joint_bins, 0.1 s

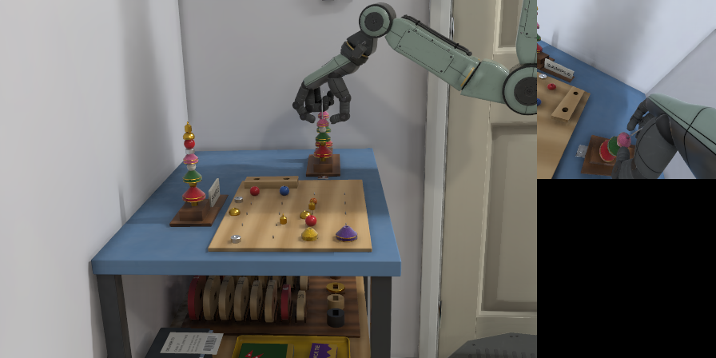R joints 5 -2 124 -3 -84 4, 536 -32 877, 0 0 -100, 98 -18 0, 21, tips 22 28 130, 23 83 131, 8 52 86, -13 49 77. Torso joints 655. Base. Camera 276 1308 1155, 27 -92 -29, -96 -27 -4

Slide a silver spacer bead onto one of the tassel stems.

128 128 128 128 127 128 45 128 128 128 128 128 128 128 128 128 128 128 128 128 128 128 128
